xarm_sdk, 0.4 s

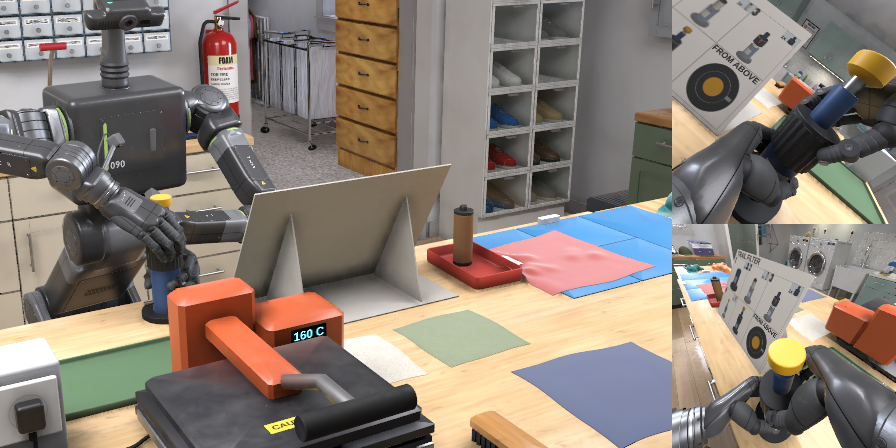R 497 -154 984, -21 45 -87, 91 42 -1, 58, tips 15 11 125, 21 84 126, 4 84 125, -13 78 122, -28 80 109. L 504 -166 905, 51 -81 -28, -85 -53 -1, 36, tips 15 -23 124, 22 -72 125, 5 -75 124, -12 -80 120, -27 -88 110. Base. Camera 1957 -902 1539, -74 59 -31, 62 78 0
right.set_servo_cartesian([497.1, -154.4, 984.4, -179.5, -29.6, 114.4])
right.set_gripper_position(514)
right.move_thumb(15.1, 11.2, 124.7)
right.move_index(21.2, 84.3, 125.5)
right.move_middle(4.1, 84.2, 125.3)
right.move_ring(-12.9, 78.0, 121.6)
right.move_little(-27.8, 80.1, 109.1)
left.set_servo_cartesian([503.9, -166.4, 905.4, -177.7, -73.5, -60.1])
left.set_gripper_position(315)
left.move_thumb(15.3, -23.0, 123.6)
left.move_index(21.6, -71.9, 124.9)
left.move_middle(5.0, -75.3, 124.4)
left.move_ring(-11.6, -79.8, 120.4)
left.move_little(-27.2, -87.5, 109.7)
base.move(0.0, 0.0, 0.0)

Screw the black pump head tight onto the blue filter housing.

right.set_servo_cartesian([496.0, -152.7, 985.4, -179.6, -29.9, 90.0])
right.set_gripper_position(382)
right.move_thumb(17.0, 44.3, 117.6)
right.move_index(20.1, 64.3, 122.5)
right.move_middle(4.1, 72.3, 123.3)
right.move_ring(-12.9, 77.5, 121.6)
right.move_little(-27.8, 80.4, 109.1)
left.set_servo_cartesian([503.2, -166.0, 901.0, -179.3, -73.2, -58.5])
left.set_gripper_position(186)
left.move_thumb(15.1, -54.3, 112.7)
left.move_index(20.8, -53.4, 120.2)
left.move_middle(4.9, -64.7, 121.2)
left.move_ring(-11.4, -72.9, 119.8)
left.move_little(-27.4, -88.6, 109.7)
base.move(0.0, -0.1, 0.0)
